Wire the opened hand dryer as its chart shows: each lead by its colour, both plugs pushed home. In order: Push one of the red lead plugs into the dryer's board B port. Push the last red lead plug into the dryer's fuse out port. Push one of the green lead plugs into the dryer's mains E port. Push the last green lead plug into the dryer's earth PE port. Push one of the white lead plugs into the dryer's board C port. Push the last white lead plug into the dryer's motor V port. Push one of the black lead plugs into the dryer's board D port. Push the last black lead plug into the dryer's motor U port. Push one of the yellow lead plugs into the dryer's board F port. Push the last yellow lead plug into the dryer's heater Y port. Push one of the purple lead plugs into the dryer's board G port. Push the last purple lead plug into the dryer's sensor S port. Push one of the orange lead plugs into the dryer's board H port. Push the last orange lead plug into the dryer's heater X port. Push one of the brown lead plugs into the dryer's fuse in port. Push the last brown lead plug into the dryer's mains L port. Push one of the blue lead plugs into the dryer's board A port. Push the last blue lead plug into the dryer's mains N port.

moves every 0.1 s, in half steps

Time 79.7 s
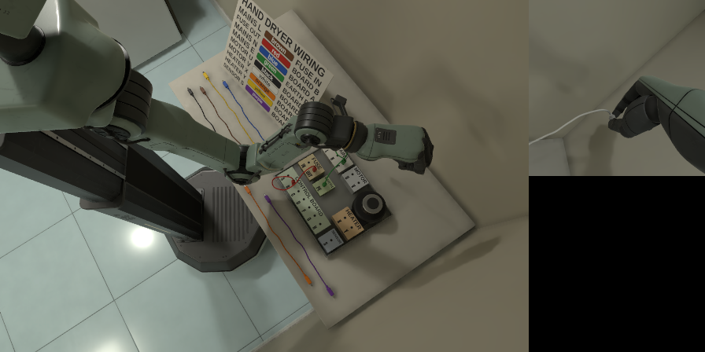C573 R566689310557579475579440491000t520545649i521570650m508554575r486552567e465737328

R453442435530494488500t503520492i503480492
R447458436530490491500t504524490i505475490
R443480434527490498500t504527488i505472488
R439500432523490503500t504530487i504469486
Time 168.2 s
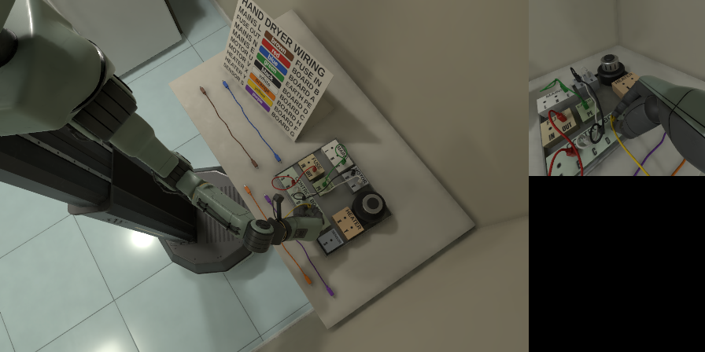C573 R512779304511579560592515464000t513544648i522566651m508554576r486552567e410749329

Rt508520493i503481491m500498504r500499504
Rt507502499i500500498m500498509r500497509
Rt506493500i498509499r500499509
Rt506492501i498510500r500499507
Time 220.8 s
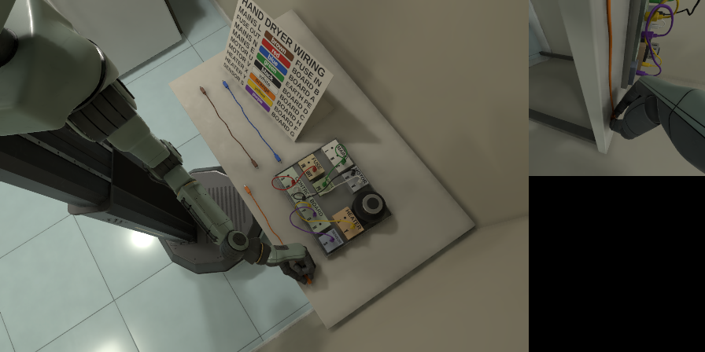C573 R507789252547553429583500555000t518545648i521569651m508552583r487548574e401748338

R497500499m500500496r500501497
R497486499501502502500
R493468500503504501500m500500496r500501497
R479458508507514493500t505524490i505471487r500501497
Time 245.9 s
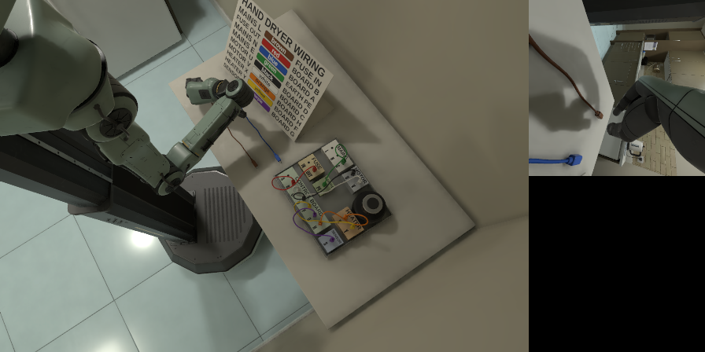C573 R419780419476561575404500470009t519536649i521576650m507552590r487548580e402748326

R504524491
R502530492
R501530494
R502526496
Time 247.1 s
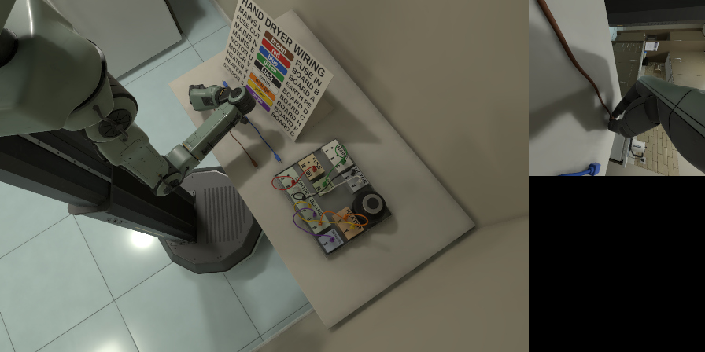C573 R420788417476561575404499470000t520543649i522569651m507552589r487549579e401748325

Rt504533484i507465482
R502504499499500498500t504531486m500500496r500500496
Ri504463482m500500496r500500497
Rt506530487m500500496r500500497
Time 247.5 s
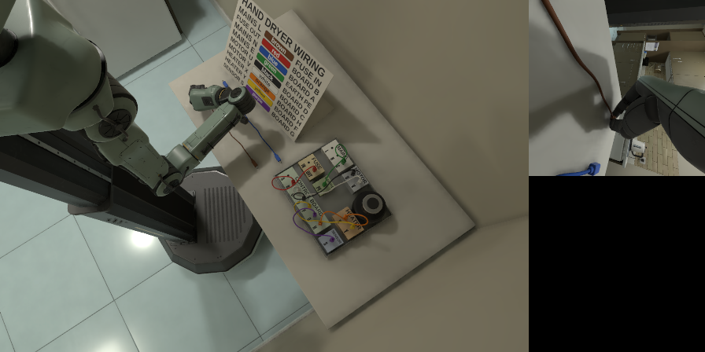C573 R420788417476561575404499470000t518545648i521569651m508552584r487548574e401748325

Ri507464483m500500496r500501497
hold
Rm500500496r500501497
R501500502
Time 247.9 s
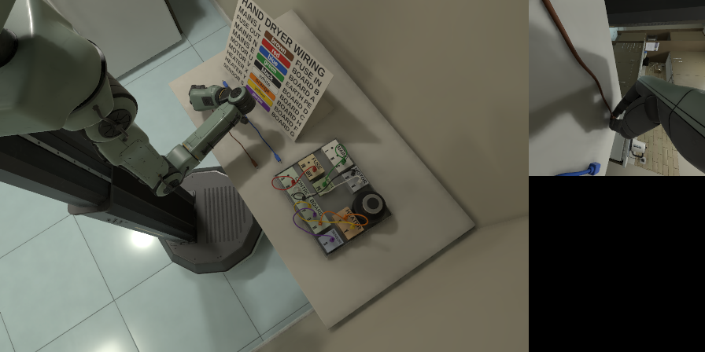C573 R420788417476561575404500470000t518545648i521569651m508552579r487550571e401748325

R501482502m500500497r500501497
R502464503497504499500t506528488i506467484m500501497
R512460504489518502500t505521492i505474489r500501497
R524464504483532506500t504515495i503480492m500501498r500501498
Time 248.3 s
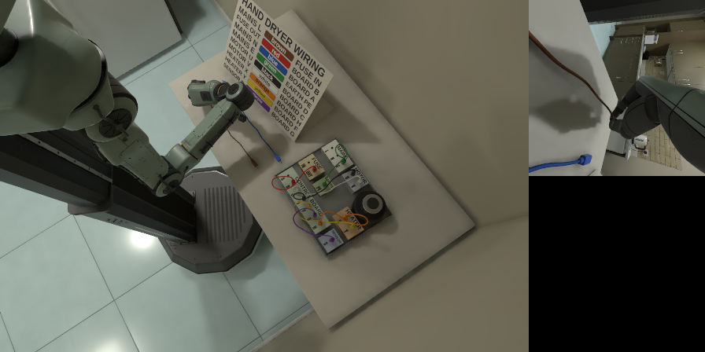C573 R422781417483566573402497480000t519545648i521569651m508553576r487551568e401748325

R535470504476544507500t504515495m500501499r500502498
R542474503473552510500r500501500
R545474501474558511500t503515496i503482494
R548474498475560513500t504518494i504479492
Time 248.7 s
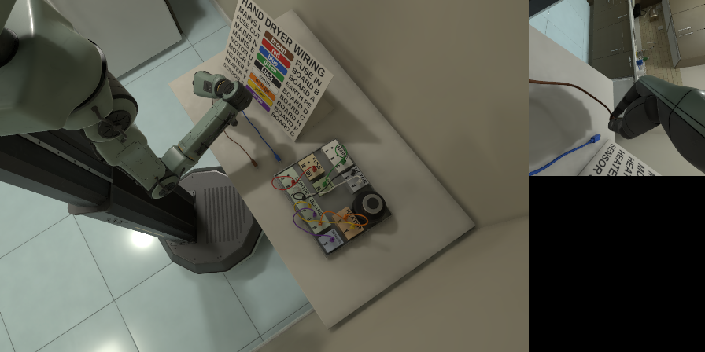C573 R432776417505579561403489521000t520544649i521569651m508554575r487552567e398748323

R549474496477560512500t504522492i505476490
R548474494479560511500t504525490i505472488
R548472490481562512500t504528488i502469485
R550472486481564512500t507530487i496467483
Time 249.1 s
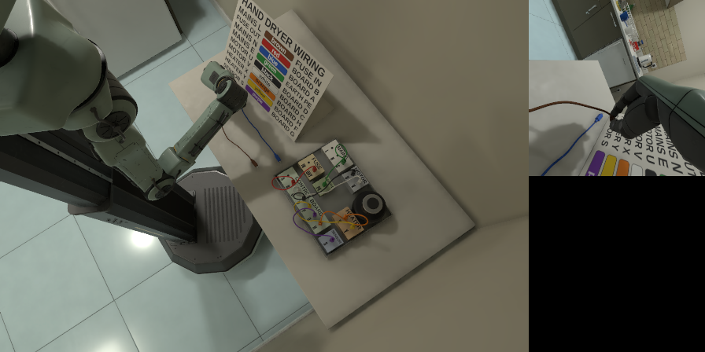C573 R444770414520589541425488565000t516545648i523568651m508554575r487552567e396748322

R551472483482564509500t510531486i503465482
R551472480485564507500t511533486i507466484
R550476479487566506500
R548478475489566505500
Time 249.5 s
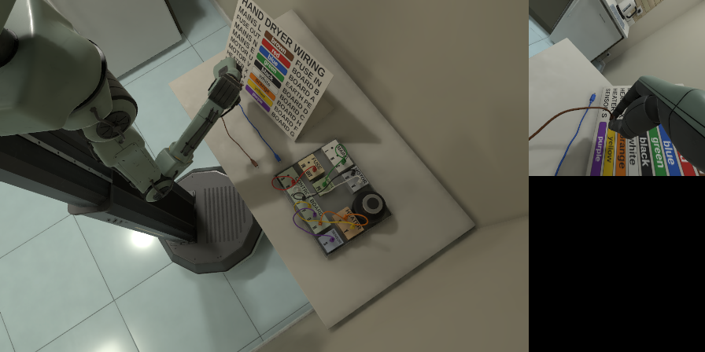C573 R455765409529594518466493594000t520544648i522568651m508554575r487552567e395747321

R549478472492566502500
R548476471495566503500
R545478470498566504500
R544482468499566503500
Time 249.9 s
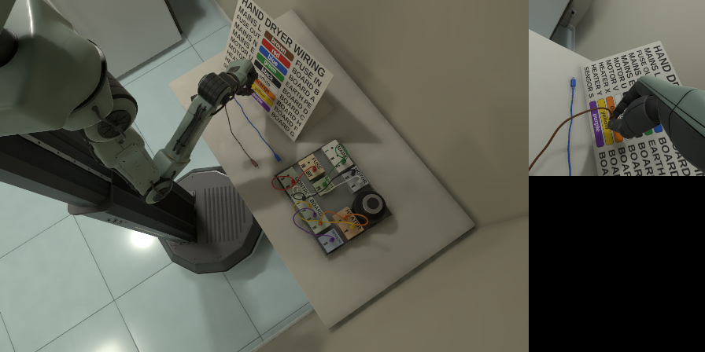C573 R465760402529596500516495599000t521544648i521568651m508554575r487552567e394747319

R543488467503566501500
R543490467504566500500
R542488465506566499500t505533485i507466483
R539488464509566495500
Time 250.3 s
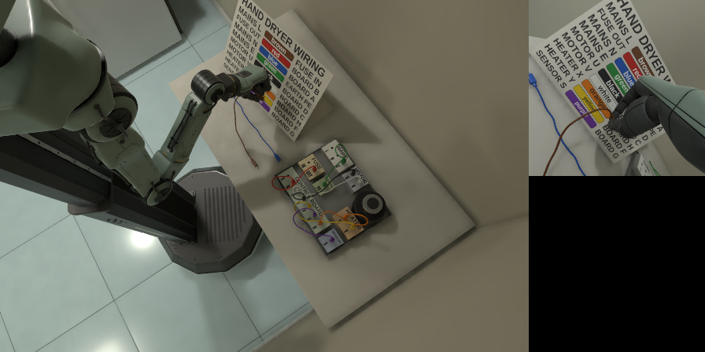C573 R475757394526596491562491578000t521544648i522568651m508554575r487552567e395747318

R539490460510564494500
R538490455511564491500
R537488449512564488500
R532486445512564485500
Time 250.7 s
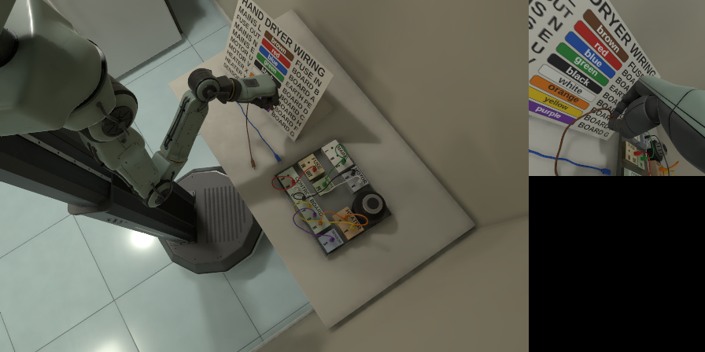C573 R483754383527596488590480538000t521544648i522568651m508554575r487552567e395747317

R533486440512562485500
R534488437513562483500
R530486435515560482500
R524484436517560478500
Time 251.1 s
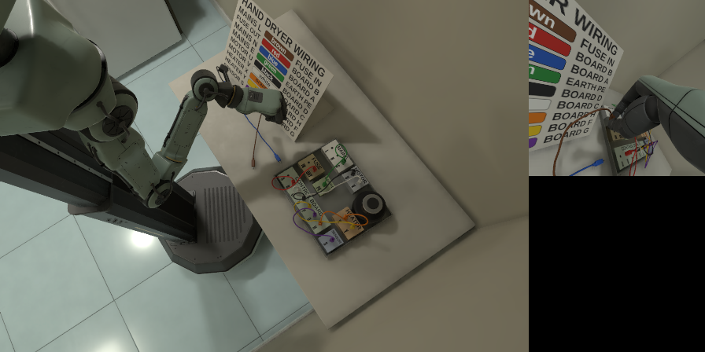C573 R490751370533594487594466491000t521544648i522568651m508554575r487552567e395747316

R521488438519560477500
R521494442520558476500
R521500447523558476500
R519506451526556477500
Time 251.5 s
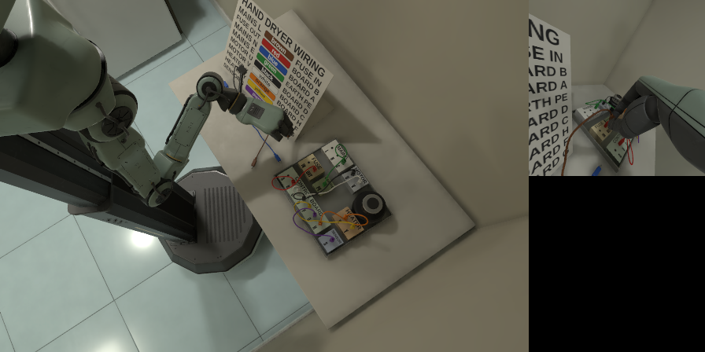C573 R495749357544589487572457446000t521544648i522568651m508554575r487552567e395747317

R522514459529554478500
R525522464532554480500
R528530469535554481500
R529536475536552482500
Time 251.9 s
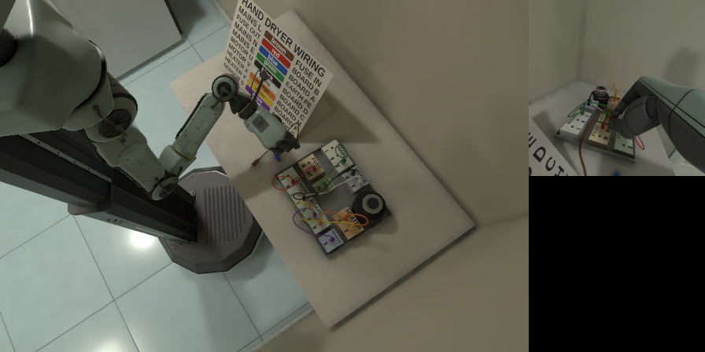C573 R501754350553584491537467413000t521544648i522568651m508554575r487552567e398748322

R531542478537550484500t505532486
R532546480537548487500
R529546482533544489500
R524544485528538492500
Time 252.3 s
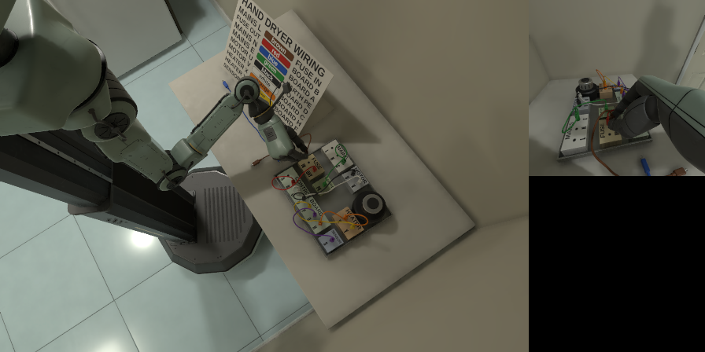C573 R508764346559580493502490400000t521544648i522568651m508554575r487552567e405749329

R517544490520528495500
R513544494514520496500
R506540499
R503532501503502501500
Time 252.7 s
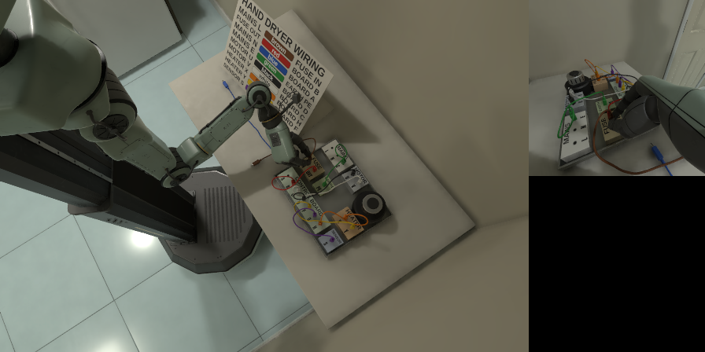C573 R511773345560579493489499401000t521544648i522568651m508554575r487552567e408749332

R500518500t503530487i506468485
Rt503523491i505475489r500500499
Rt502515495i503482493m500501499r500501499
Ri503483493
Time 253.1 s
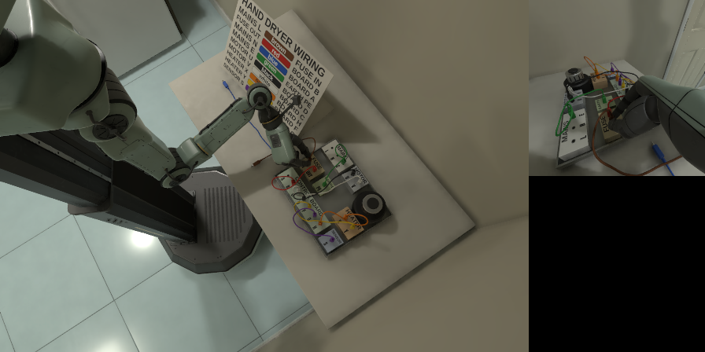C573 R511774345560580493489500401000t520544648i521568651m508554575r487552566e407749331

hold
Ri503483494m500499501r500499501
hold
hold
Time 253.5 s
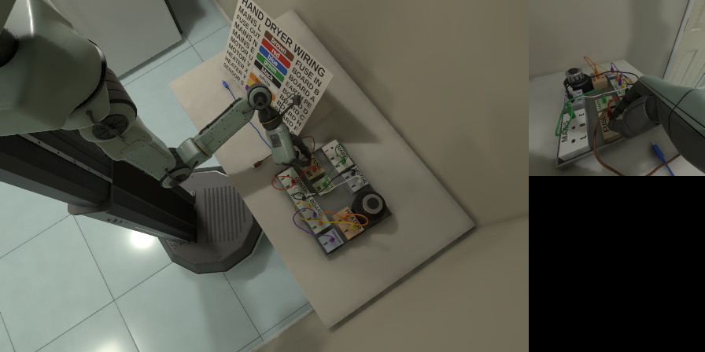C573 R511774345560580493489500401000t520544648i522569651m508554575r487552567e407749331

hold
hold
hold
R500502500
R497504499501500497500
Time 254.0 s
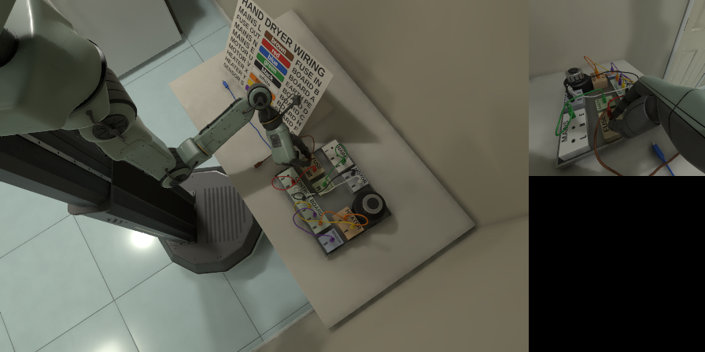C573 R511775345560580493489500401000t520544648i522569651m508554575r487552567e407749331

R497508499
R497508499
R500510500
R500510500
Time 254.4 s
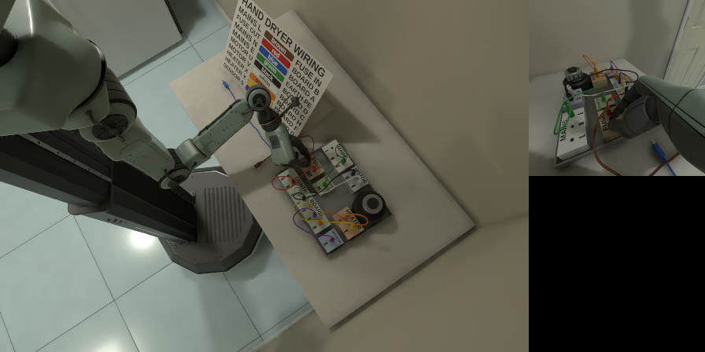C573 R510776345561579493489500401000t521544648i522569651m508554575r487552567e406749331

R499510498t501517495i503480493
R499514498500500500500t502520493i504477491
R502516499t502523491i505474489
R502518499t502527489i505472487
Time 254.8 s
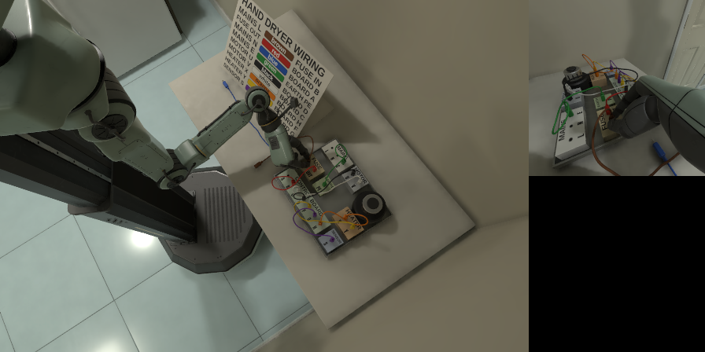C573 R510778345562578493489500401000t522544649i521568651m508554576r487552567e406748330

R503520501t502530487i506469485
R503520501t503533485i507466483
R502500499500500500500
R502500499t502533485
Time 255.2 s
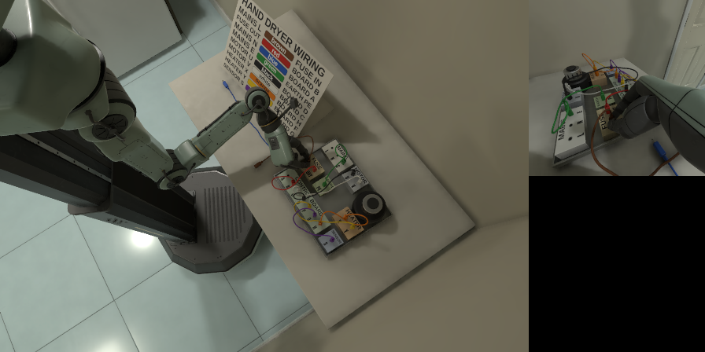C573 R510778345562578493489500401000t521544648i522568650m508554576r487552567e405749330

hold
hold
hold
hold
Rt503528488i506471486
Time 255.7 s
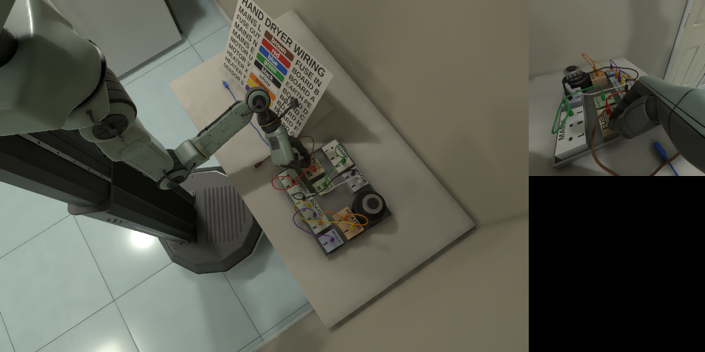C573 R510778345562578493489500401000t521544648i522568650m508554576r487552567e405749330

R500502500499500503500t501512496i502487496
Rt500499500i500501500
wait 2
Rt500500499i500500499
Rt500498500i500502500
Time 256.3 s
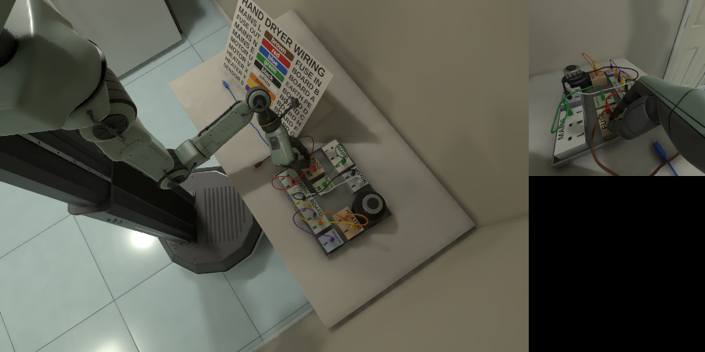C573 R510778345561579493489500401002t521541649i522570651m508554576r487552567e406749330

Rt499495500i499507500m500500502r500499502
Rt499493500i499508499m500499506r500499506
Rt499495500i499505499m500497507r500499507
Rt499499500i500501500m500499508r500499506
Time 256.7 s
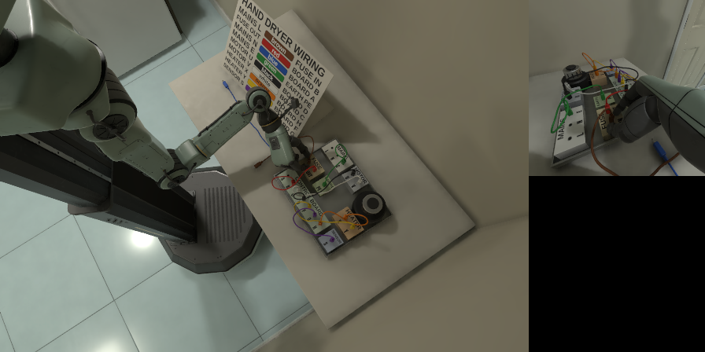C573 R510779345561579493489500401010t520536648i521576650m508553579r487550571e406749330

Rm500501505r500499506
Rm500501505r500498505
Rr500499504
Rm500500503
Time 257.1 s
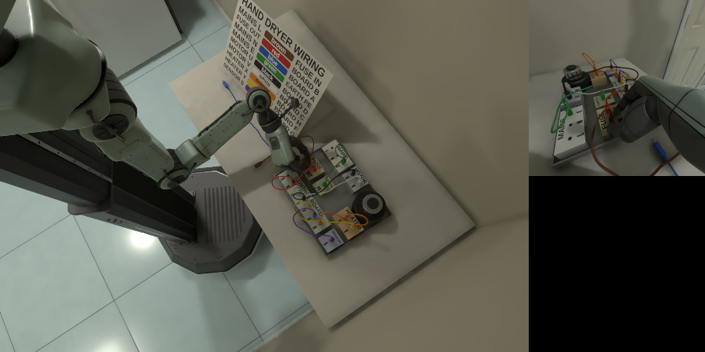C573 R510778345561579493489500401009t520536649i521576650m508552587r487548579e406749330

R497484499m500500502
R494462501
R489442502
R488428503
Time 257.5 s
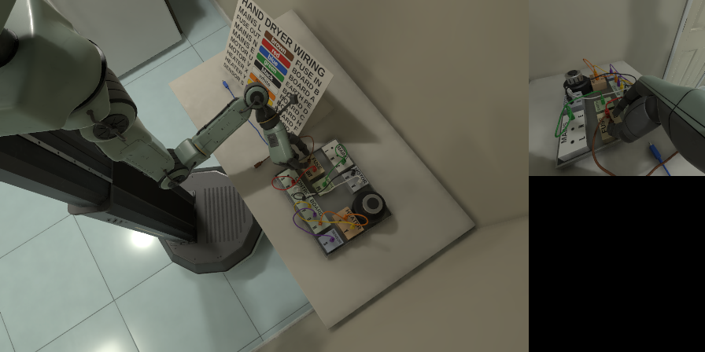C573 R509773345561579493489500401009t520536649i521576650m508552589r487549579e406749331

R479420504488492500500
R471416506475480501500
R459424509464472503500
R448434511458468505500
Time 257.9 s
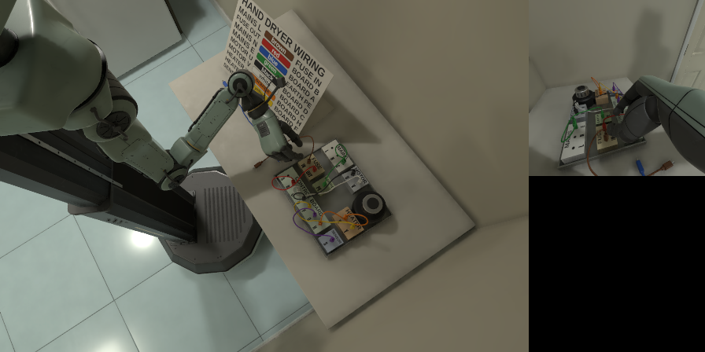C573 R504755346561578490499488401009t520536649i521576650m508552589r487549579e404749329

R441450511455464511500
R440464509454464517500
R441486508455464526500
R445508506457466533500
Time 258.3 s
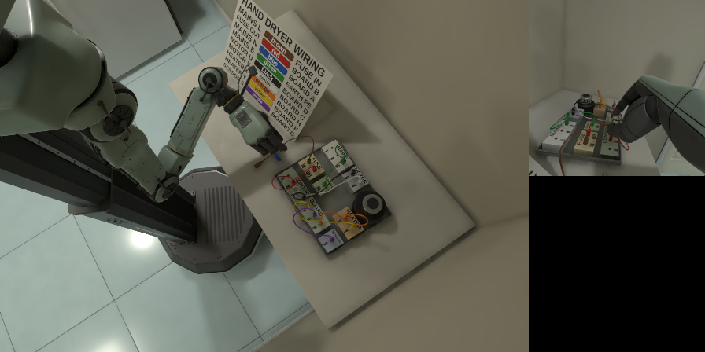C573 R489745348555581478532455416009t520536649i521576650m508552589r487549579e398748319

R450524503460468538500
R453534500461470543500
R460536499461472543500
R468532498461474543500
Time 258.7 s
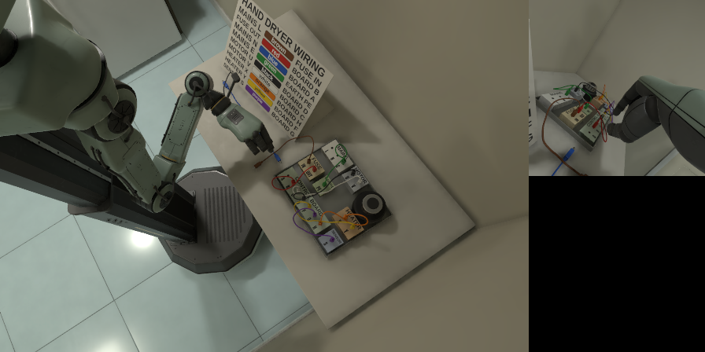C573 R479751348538586465560448439009t520536649i521576650m508552589r487549579e396746312

R474530500459474544500
R479530501459476544500
R484536501458476542500
R488542503458478542500
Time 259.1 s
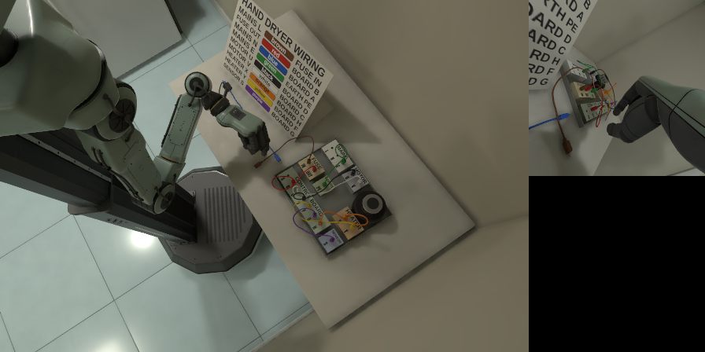C573 R472758347518579441587460472009t520536649i521576650m508552589r487549579e397746311

R490542504461480540500
R493536504466480537500
R496530505472482534500
R497526507477484531500
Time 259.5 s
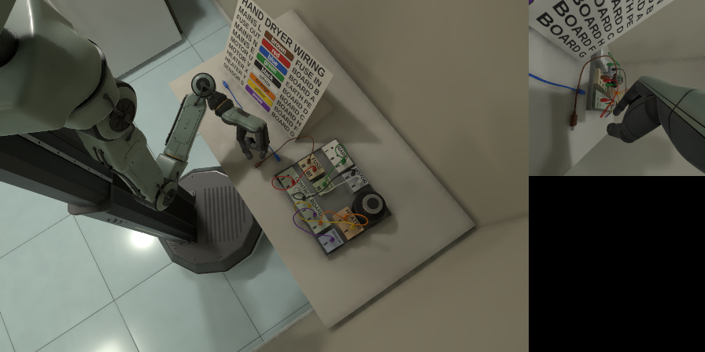C573 R470766347507563423598483494009t520536649i521576650m508552589r487549579e398747314

R496526505483490522500
R496528500490494513500
R497518499495496508500
hold
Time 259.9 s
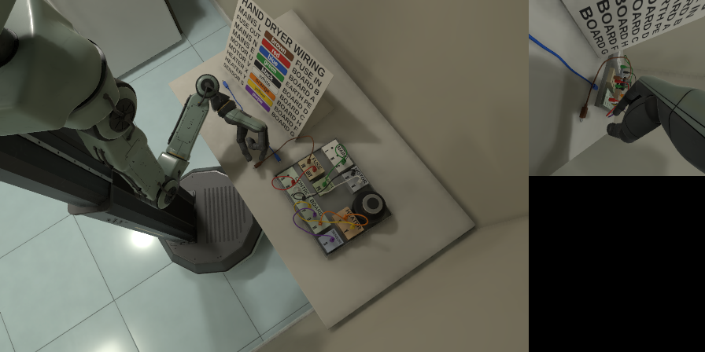C573 R469771347504556417600495501009t520536649i521576650m508552589r487549579e399747315

R500500500
hold
hold
R497492507503496498500
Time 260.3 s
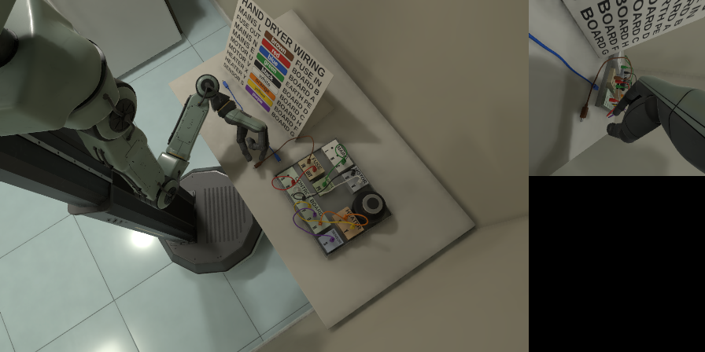C573 R469771348505557418600495502009t520536649i521576650m508552589r487549579e399747315

R495482515509492495500
R495470526516488492500
R497458537521486492500
R497450549525486492500
